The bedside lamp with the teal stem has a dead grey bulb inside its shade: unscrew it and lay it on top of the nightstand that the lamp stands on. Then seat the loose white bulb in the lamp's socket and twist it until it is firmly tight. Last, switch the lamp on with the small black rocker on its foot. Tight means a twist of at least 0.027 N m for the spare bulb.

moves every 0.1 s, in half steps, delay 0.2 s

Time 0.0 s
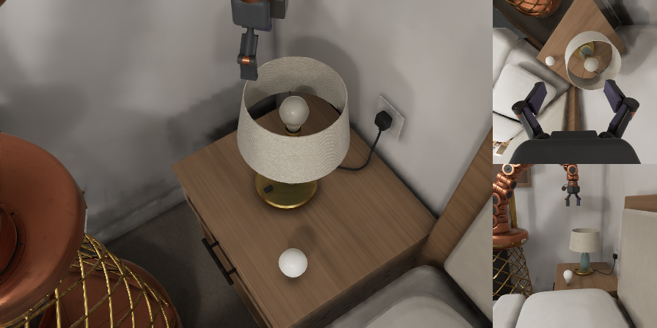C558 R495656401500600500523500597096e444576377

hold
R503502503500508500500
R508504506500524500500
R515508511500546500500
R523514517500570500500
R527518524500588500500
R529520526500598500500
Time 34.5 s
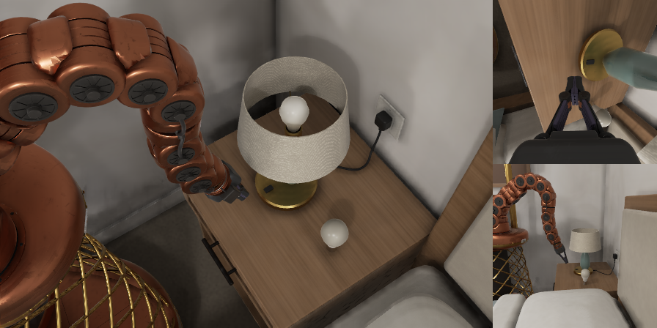C558 R485759394538589527572454551000e467644371

R548528537528500462500
R531518525522500472500
R518508516512500483500
hold
hold
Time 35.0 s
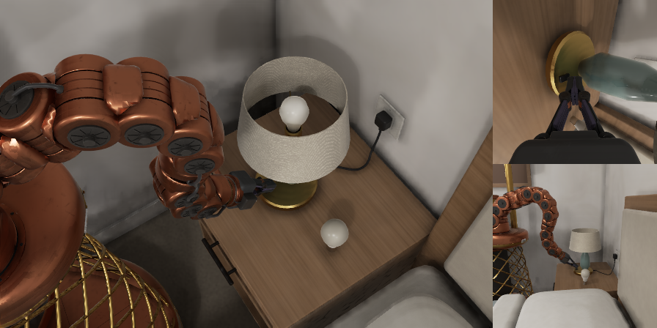C558 R499769405564562545551422536000e471672369

Re494498534
hold
hold
hold
hold
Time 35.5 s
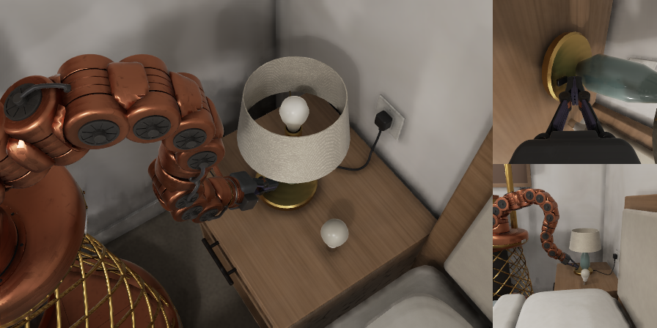C558 R500769405566559547548419535000e470674374

R501504498
R501506498
R500508500
R500508500
R500510500
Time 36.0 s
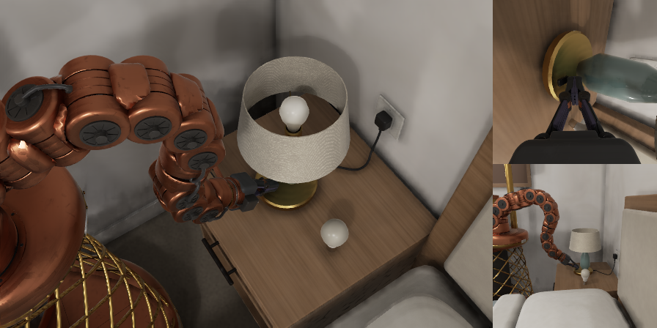C558 R500771405566559546548419534000e470675374

R500512498
R500500500500500500500
hold
hold
hold
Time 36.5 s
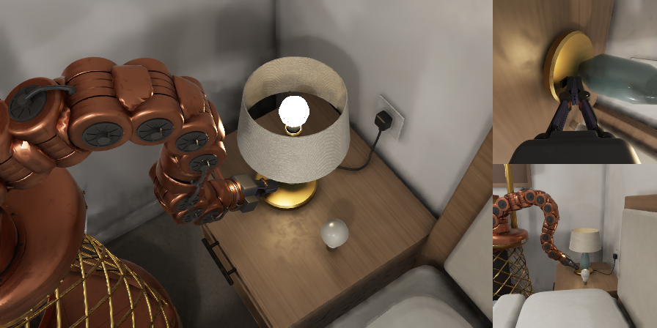C558 R500771405566558547548419534000e470676374

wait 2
R498498499
R498488499
R500480500
R502484500
R500494500
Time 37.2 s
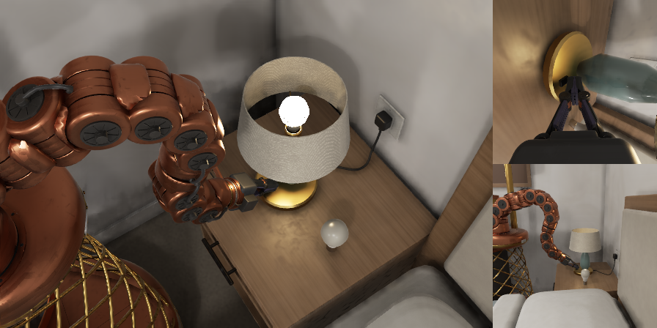C558 R500770405566559547548419534000e470675373

hold
hold
R487494491496500507500
R473488482490500517500
R454478466481500530500
R435472454471500540514
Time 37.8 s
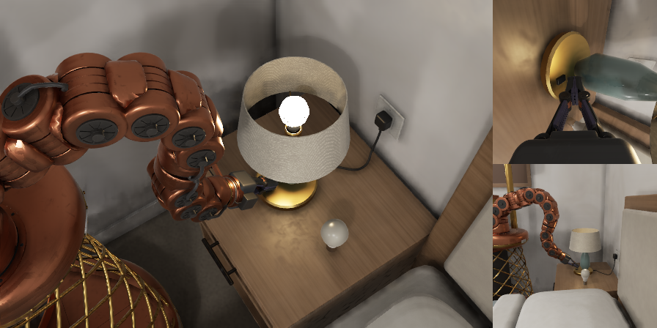C558 R499768405565560546549420535000e470671373

R425460446466500546509
R422454443464500548538
R426442444464500548500
R435432452466500547500
R445422460470500545540
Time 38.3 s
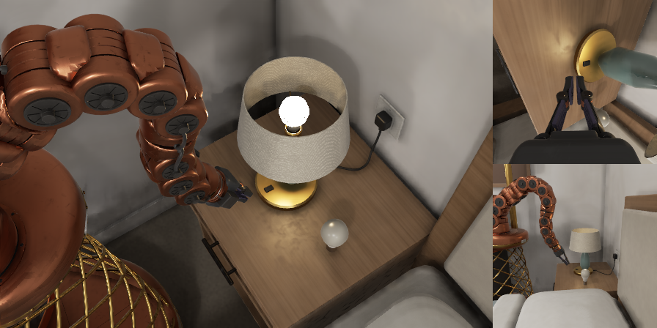C558 R482759393540587528571451550008e465644372

R457412467471500540540
R467420475475500533540
R480442486483500523540
R488468493489500515540
R495486497496500507535
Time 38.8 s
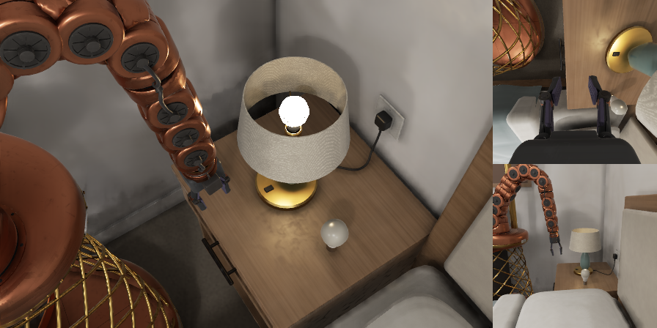C558 R469738383507600505581492558052e455616375

hold
hold
hold
hold
hold
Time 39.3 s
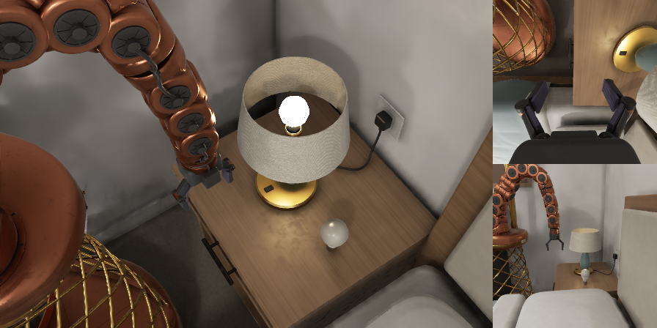C558 R467734382500600501582499558095e454613376

hold
hold
hold
hold
hold
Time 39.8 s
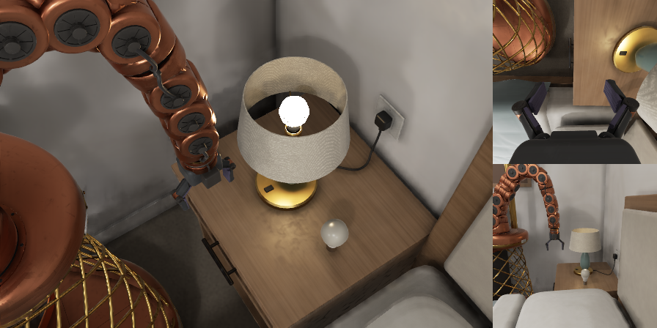C558 R467734382500600500582500558096e454613376

hold
hold
hold
hold
hold
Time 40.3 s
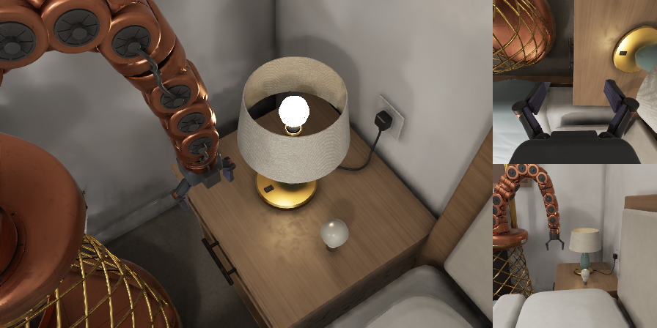C558 R467734382500600500582500558096e454613376

done
